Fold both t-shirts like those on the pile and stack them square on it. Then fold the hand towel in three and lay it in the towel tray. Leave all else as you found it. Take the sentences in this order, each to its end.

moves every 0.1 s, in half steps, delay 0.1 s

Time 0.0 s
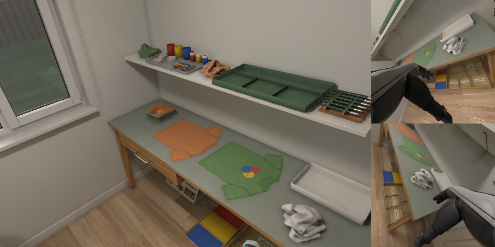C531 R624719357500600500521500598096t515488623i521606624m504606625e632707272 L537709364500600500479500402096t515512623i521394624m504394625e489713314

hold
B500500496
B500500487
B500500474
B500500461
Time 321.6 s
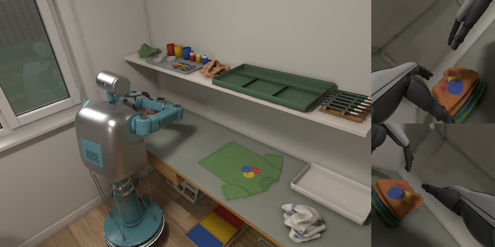C531 R425723681522592534549460577050t577565600i523625615m504637618e468698614 L394724714535592518419540457096t515512623i521394624m504393625e312738669

Rt448439515i499487506
Rt464467500m500489501
hold
Rt493495499
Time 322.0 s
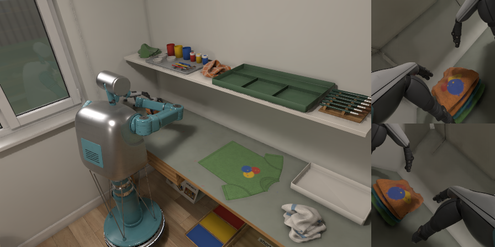C531 R425723681522592534549460577096t520491624i521604625m504608625e468698614 L394724714535592518419540457096t515512623i521394624m504393625e312738669

B499498499
B496492497
B492485496
B489478494
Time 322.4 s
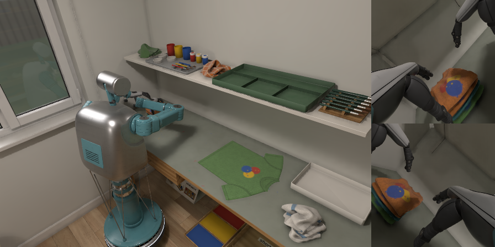C531 R426723680522592533549460577096t516488623i521604625m504607625e469698612 L395724713536592518419540457096t515512623i521394624m504393625e313738668

L500498498 B486471492
B483465490
R500500498 B480459488
B477455487
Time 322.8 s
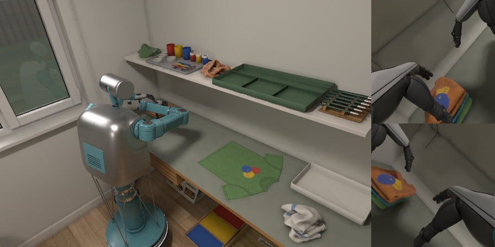C531 R438723664523592533551460576096t516488623i521604625m504607625e477698598 L407724698536592517418540460096t515512623i521394624m504393625e322738657

B475451486
B473447485
B472443484
B471441483
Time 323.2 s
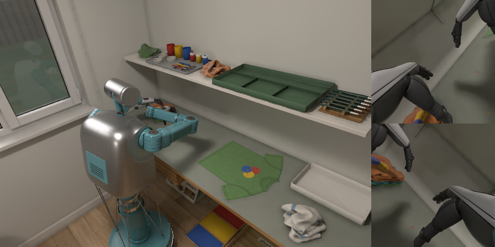C531 R454723638524592532555460573096t516488623i521604625m504607625e490698572 L426724674537592516416540464096t515512623i521394624m504393625e339738638

B469439483
B469438482
B469438482
B469439482
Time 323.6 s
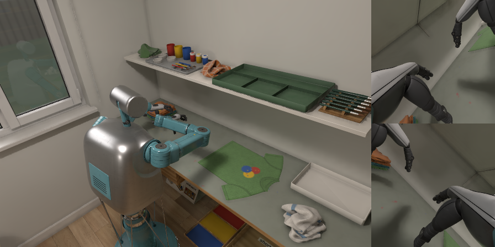C531 R473723606526592531559460570096t516488623i521604625m504607625e506698539 L447724644538592514414540468096t515512623i521394624m504393625e358738613

B469440483
B471442484
B472444484
B474448485
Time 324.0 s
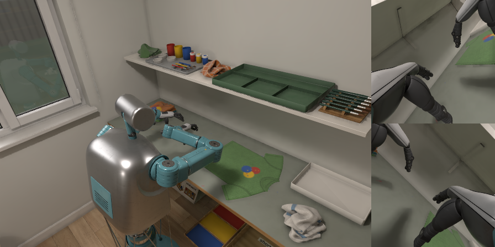C531 R490723574528592529562460567096t516488623i521604625m504607625e519698505 L465724613538592512412540473096t515512623i521394624m504393625e375738587

B476452486
B479457488
B481462489
B484468491
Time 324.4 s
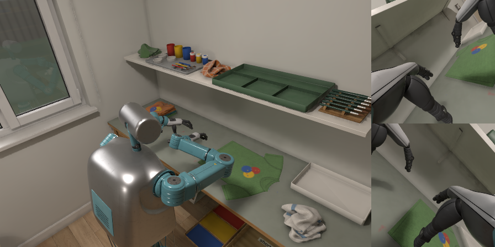C531 R502723549529592528565460564096t516488623i521604625m504607625e528698477 L479724589539592510411540477096t515512623i521394624m504393625e388738565

B487474493
B491480495
B494487496
B497494498
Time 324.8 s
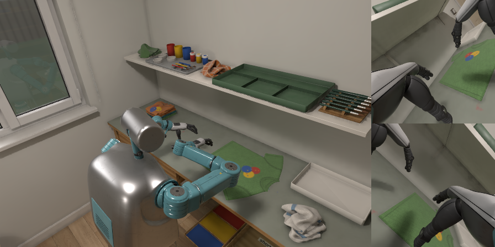C531 R507723536529592528566460563096t516488623i521604625m504607625e533698462 L485724576539592509411540478096t515512623i521394624m504393625e395738553

hold
hold
hold
hold
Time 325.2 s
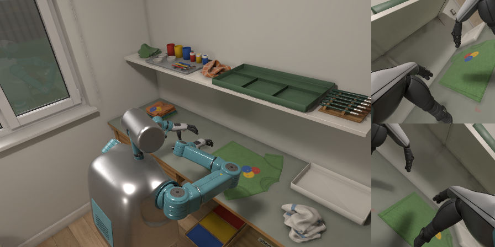C531 R508723535530592527567460563096t516488623i521604625m504607625e533698460 L486724576539592509411540478096t515512623i521394624m504393625e395738551

hold
hold
Re498510500
Re490540498
Re478566496
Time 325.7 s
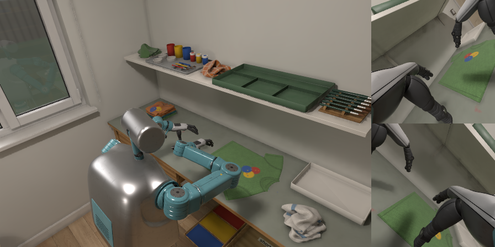C531 R508723535530591527567460563096t516488623i521604625m504607625e533699460 L486724575539592509411540479096t515512623i521394624m504393625e395738551

Re471576494
R500500500e464574495
Re458572496
Re454570497
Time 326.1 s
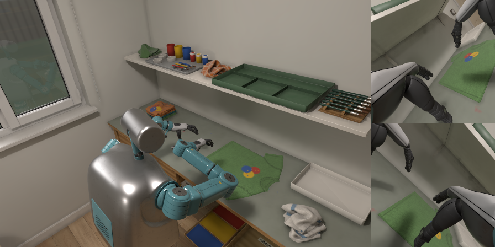C531 R508723535529592527567460563096t516488623i521604625m504607625e527713459 L486724575539592509411540479096t515512623i521394624m504393625e395738551

Re448566496
Re452554497
R500500500
hold
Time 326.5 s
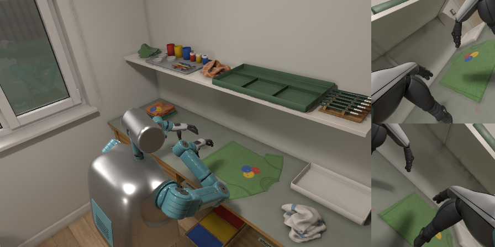C531 R508723535529592527567460563096t516488623i521604625m504607625e517727458 L486724575539592509411540479096t515512623i521394624m504393625e395738551

hold
R500496500e486506497 L500494500e495492503
R498482500e466510495 L498480500e484470509
R498464498e451500492 L498464498e475448511
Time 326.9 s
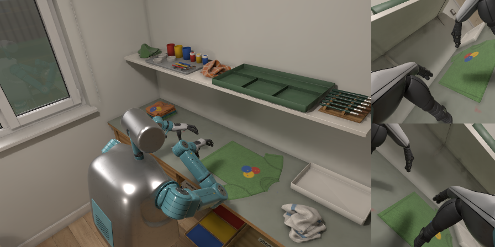C531 R508722535530592527566460563096t516488623i521604625m504607625e515728458 L486723575539592509411540479096t515512623i521394624m504393625e395737552

R498450498500500498500e444486493 L498452498e475434511
R498444500e444476495 L498444500500500498500e479430512
R500450500e452472495 L500448500e484436509
R500458500e461472492 L500458500500500500500e487442504
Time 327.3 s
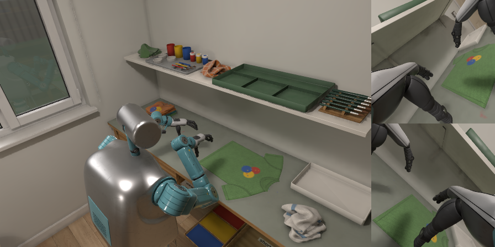C531 R508712535530591527566459563096t516488623i521604625m504607625e504725457 L485713575539591510411541479096t515512623i521394624m504393625e391724554

R502460500e461472492 L502460500e487444502
R500460502e454472493 L500462500e487444502
R500468502e451474490 L500468502e486446499
R502484500500500500500e451486488 L500484502e484458499
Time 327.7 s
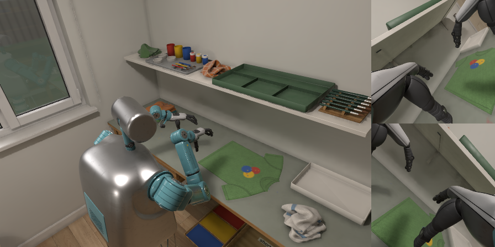C531 R508704535530591527566459563096t516488623i521604625m504607625e495719456 L486705575539591510411540479096t515512623i521394624m504393625e388712555

R502498500e467498493 L502498500e490480500
hold
hold
L500496500500500500500
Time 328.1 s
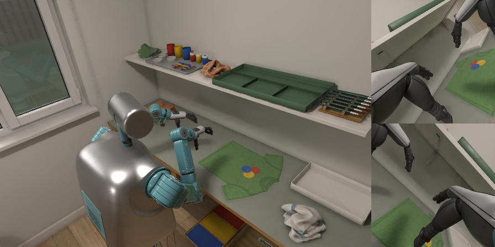C531 R508702535530592527566460563096t516488623i521604625m504607625e488718454 L486703575539592509411540479096t515512623i521394624m504393625e386707555

hold
R501502496500500502500t499502501i499500500 L500502500500500502500i500502501m500501500
R512512480497502504500m500498500e528504483 L505514497497498504500t500499501m500502501
R527524458495502505500t500505501i500497500m500496500e558506466 L509526494497496506500t500497501i500505501m500504500
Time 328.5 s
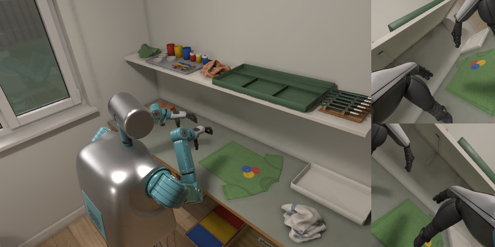C531 R508702535529592527566460563096t516488623i521604625m504607625e488718454 L486703575539592509411540479096t515512623i521394624m505393625e386707555

R537536436495504507500t500504501m500495500e578510446 L516538489496492507500t500496501m500505500
R542546423492504511500t500506500i500495500m500495500e579514430 L521544486496490507500t500493502i500505501m500503500
R546552421492504511500t500505500i500495500m500495500e556518423 L521550488496490509500t500478504i499514502m500508501
R546554423491506513500t500504500i500494500m500495500e530524422 L518554489496490509500t500496500i500505500m500505500
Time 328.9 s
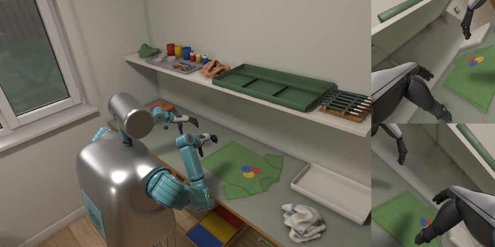C531 R515709523526594523570466563091t515494625i521599625m505601625e503720444 L489710573534594509410535473093t516507624i521400625m505398625e389710553

R541554428489506512500t500505500i500495500m500495500 L519556487496490509500m500505500
R537550436490504510500t500505500i500495500m500493500 L521556486498490512500t500504498i500499499m500504500
R535548446490504510500t500505500i500494500 L521556486496490511500i500503500m500505500
R534548454492506511500t500505500i500495500m500493500 L521552486496490509500t500495500i500504500m500505500
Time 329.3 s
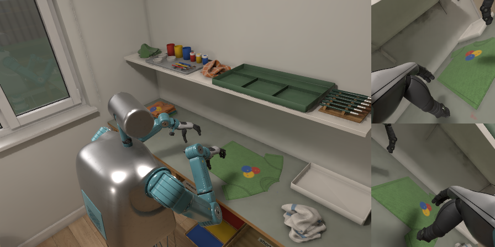C531 R523720507518597516574476562077t515501624i521592625m505594625e507725428 L492722571526596508410527466081t516501625i521406626m505405625e394713549

R532550459492506511500t500505500i500495500 L519552487496490509500t499497500i500503500m500505500
R532552463492508511500t500505500i500495500m500495500 L520550490496490509500t499495500i500503500m499505500
R529554469492512509500t500504500i500495500m500495500 L520552490496490509500t500492500i500503500m499505500
R525556474494514509500t500504500i500495500m499495500 L519552487496490509500t500491500i500506500m500505500
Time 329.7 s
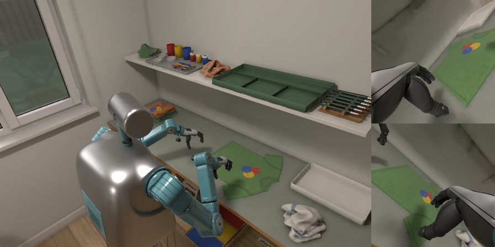C531 R530731498511599509579486560064t515507624i521585625m505587625e507727417 L496733568518598506411519458071t515497625i521411626m504412625e399717545

R524558480494516509500t500504500i500495500m499495500 L519552487496490509500t500492500i500508500m500505500
R522558484494518509500t500504500i500495500m500495500 L523552488496490509500t500492500i500506500m500505500
R519560485495518507500t500504500i500495500m500495500e492506488 L523552488496490509500t500498500i500504500m500505500
R517556485495516507500t500504500i500495500m500495500 L521552488496492509500t500498500i500505500m500505500
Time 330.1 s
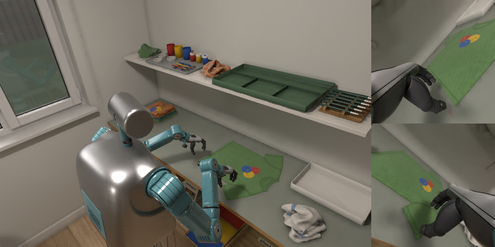C531 R535743493505600504586494551053t515511624i521579625m504581625e504729413 L501745565511599504414512451053t515487625i521419626m504418626e405719541

R513548486495512507500t500504500m500495500 L516544491498492508500t500497500i500505500m500505500
R508536491497510506500t500504500 L511532494499494506500i500505500m500505500
R503518496t500504500 L507516497t500498499i500503499m500502499
R500506500t500506499i500496499m500498499 Lt500490498i500508499m500504499
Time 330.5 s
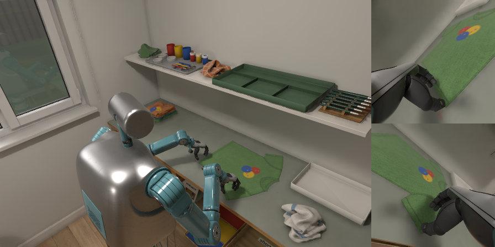C531 R537754490500600500591500542043t515516624i521574625m504575625e503730411 L504754563505600503416505446044t515483625i521424626m504424626e411720537

Rt500502500i501500500m500499500 L500500500t500498500i501500500m500501500
Rm500501500 Li500498500
Rm500500501 Lt500502500i500498500
R500502500t500501500 L500502500
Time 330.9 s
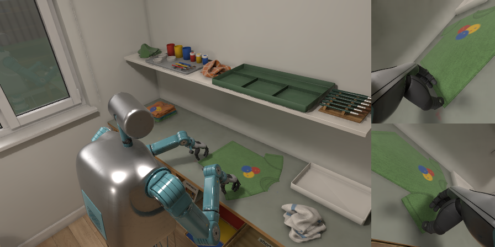C531 R537754490500600500591500542039t515520624i521573625m504574625e503730411 L504755563504600503416505446038t515479624i521427625m504426625e411720537

R500506500t500501500 L498508500t500499500i500500501
R500512498t500503500i499499500m500499500 L498512498t500498500i500501500m500501500
R500516498t500509499i499494500m500497499 L498516498t500492499i500505499m500503499
R502516498t500501500i500499500m500499499 L500518498t500499500i500502500m500501500
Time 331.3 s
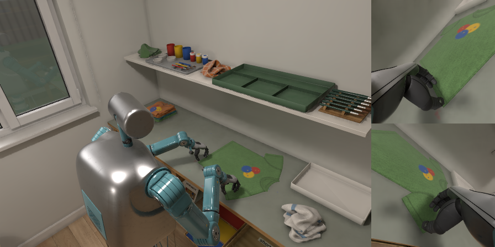C531 R537756490500600500591500542038t515521624i521574625m504573626e502731411 L504756563504600503416505446037t515479624i521427626m504426625e411721537

R502516500t500509498i500494499m500495499 L500518498t500492498i500506499m500503499
R502516500t500499500i500499500m500498500 L500514498t500501501i500501501m500502501
R502514500t500504500i500497500m500499500 L500512498t500497500i500502500m500501500
R500508500t501509498i500493498m500498499 Lt501489498i500507498m500504499
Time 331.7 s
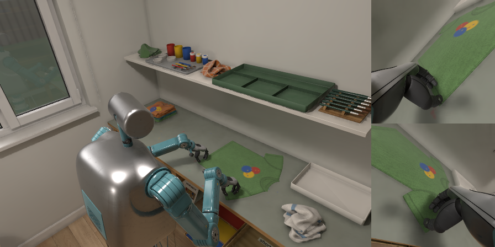C531 R538759490500600500591500542026t516528623i521568625m504569625e501731410 L504759563504600502416505446027t515473623i521432625m504430625e410722536

R500504500t500498501i500501501m500500501 L500504500t500502500i500499500m500501500
Ri500503501m500500501
hold
hold
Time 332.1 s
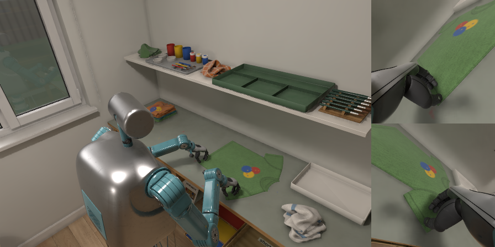C531 R538760490500600500591500542026t516528624i521568625m504569625e501731410 L504761562505600503416505446026t515472624i521432625m504431625e410722536

hold
R500504500t500499500 L500504500
R500508500 L500508500
R500510500 L500510500
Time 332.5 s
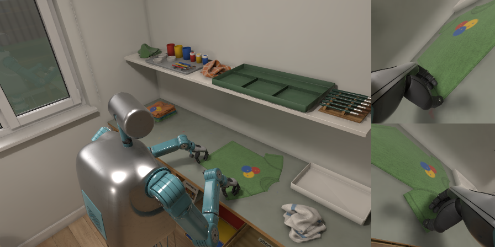C531 R538761490500600500591500542029t515525625i521569626m504569625e501731410 L504761562504600503416505446030t515475624i521431625m504431625e410722535

R500510500 L500508500
L500510500
hold
Ri500501500 Lt500500501
Rt500499500
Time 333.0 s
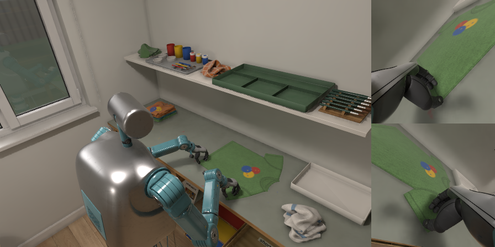C531 R538761490500600501591500542029t515525624i521569625m504569625e501731410 L504762562505600503416505446030t515476624i521431625m504431625e410722535

hold
Rm500501500
Lt501501500
hold
Lt501500500i500501500
Rt500504500i500498500m500499500 Lt501496500i500503500m500501500
R500506500t501513497i500492498m500496499 L500508500t501488497i500508498m500504499
Rt502521494i500486496m500493498 Lt502480494i500512496m500506498
Rt502520494i500487496m500493498 Lt502481495i499511497m500506498
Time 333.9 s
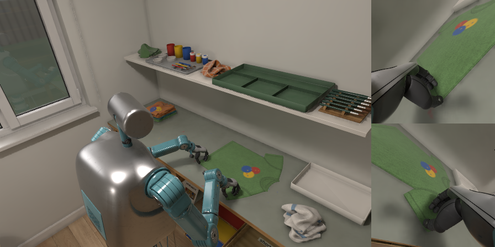C531 R538761490500600501591500542028t515526624i521568625m504569625e501731410 L504762562504600503416505446028t515475624i521433625m504431625e410722535

R498504500t502517494i499488497m500492498 Lt502482494i499511497m500507498
R498504500t501509497i499493498 L498504500t501490497
R498506500t500505499i500494499m500497500 Lt501494498i500506498m500504500
Rt500501500i500496499 L498506502t500498500i500504499
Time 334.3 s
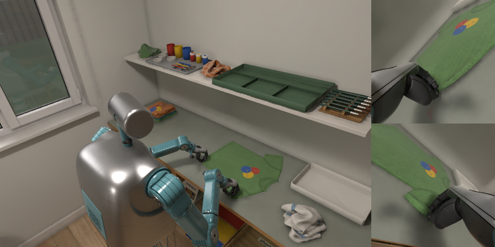C531 R538762490500600500591500542000t516544620i520557623m504559622e501731409 L504762562505600503416505446000t516456620i520442623m504440623e410722535

Rt500498501i500498500m500500501 L498508500t500502501i500502500m500500501
Rt499496502i500499501 Lt500504502i500501501
Rt499495502i500501501m500501501 L498508500t500505502i500499501
R500508498t499495502m500501501 Lt499505502m500499501
Rt500496502i500502501 Lt499504502i500498501
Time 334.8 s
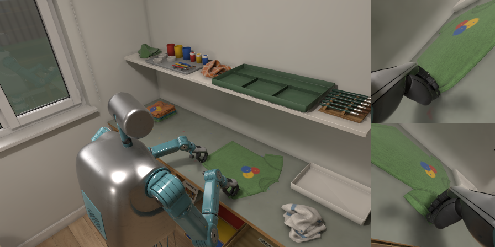C531 R538762490501600501591499542003t516540622i521557624m504559624e501731409 L504762562505600503416506446003t516460622i520443624m504440624e410722535

Rt499493503i500504502m500503502 Lt499507503i501495502m500497502
Rm500502502 Lt499508503i501496502m500499502
R500508500 Lt499507502m500498501
R500508500t500497501i500501501 Lt499503501i500498501m500499501
Rt500504499i500497499m500499500 L498510500t500495499i500503499m500501500
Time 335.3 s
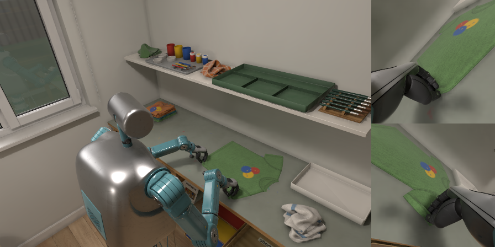C531 R538762490500600501591499542005t515538623i521558625m504559625e501731409 L504762562505600503416506446006t516462623i521441625m504440625e410722535

Rt501509497i500494498m500497499 Lt501489496i499507497m500504498
R500506498t501508498m500498499 L498508502t501488495i499508497
R498506498t501512496i500491497m500496499 Lt502483492i499512495m500506497
Rt502517493i499488495m500495498 Lt503478489i499515493m500507497
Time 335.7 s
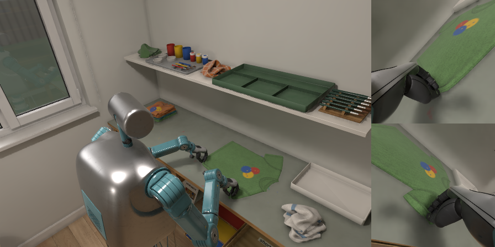C531 R538762490500600501591499542000t516542623i521556624m504558624e501731409 L504762562505600503416506446000t516458622i520444624m504441624e410722535

Rt504528485i499480490m501491496 L498508502t505471484i499521490m501510496
Rt505532481i498476488m501490495 Lt505469482i500522489
R500508500i500475488 Li499523489m501509496
Rt506532481 Lt505469482m500508497
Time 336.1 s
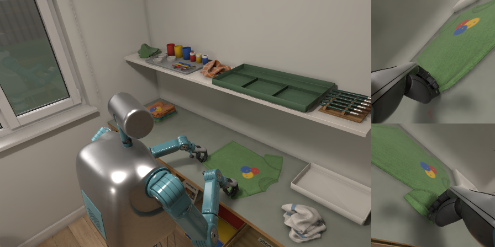C531 R538762490500600501591499542000t515544622i520556624m505555623e501731409 L504762563505600503416506446000t516456621i521444624m505445622e410722535

Rm500490496
Rt506533480i499475487m500490495 Li498524488m500509496
Lt505469482i497524488
Rm500490495
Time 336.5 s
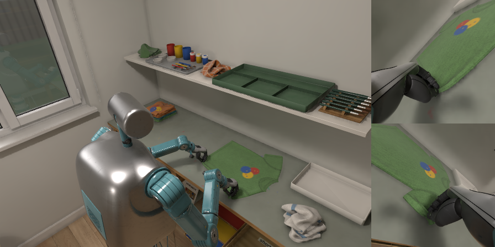C531 R538762490501600501591499542000t515544622i520555625m504554623e501731409 L504762563505600503416506446000t515454621i522444624m504446623e410722535

Lt506469481i498525488m501509496
Rm501490495
Ri499474487 L498508498
Lt506469481m500510495
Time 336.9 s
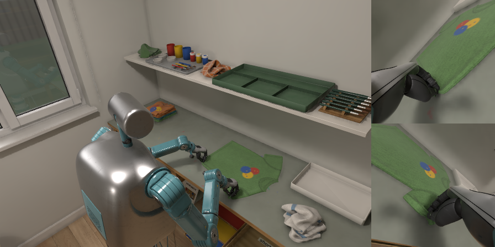C531 R538762490501600501591499542000t515545622i520555625m503554623e501731409 L504762563505600503416506446000t514453621i521449624m505446623e410722535

Rt506533480m501490495
R498498500500500500500 L496502497i498521488
R498480498500498498500m501490495 L494490497500500500500
R498458498503498494500t506534480 L493474496502500498500
